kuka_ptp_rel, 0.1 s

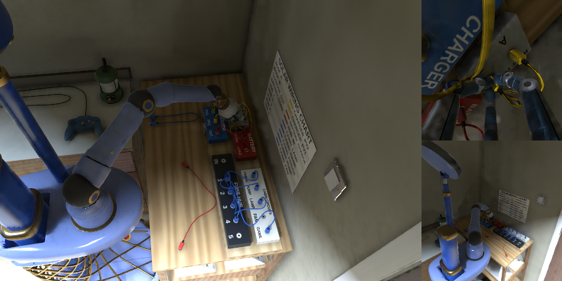R joints -53 67 -32 60 -152 -30 -169, 670 405 852, 51 14 -85, 83 20 53, 8, tips 0 -8 143, 13 4 145, -13 5 144. Torso joints 528. Base. Camera 350 -536 2098, 12 55 -83, 99 -15 4

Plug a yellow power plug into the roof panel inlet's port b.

PTP_REL {A1 -0.27, A2 -0.29, A3 -0.03, A4 0.67, A5 -0.05, A6 0.86, A7 -0.27}
GRIP(29.3)
SET_thumb({thumb_x 0.0, thumb_y -2.1, thumb_z 0.5})
SET_index({index_x 0.8, index_y 1.3, index_z 0.3})
SET_middle({middle_x -1.3, middle_y 0.8, middle_z 0.2})
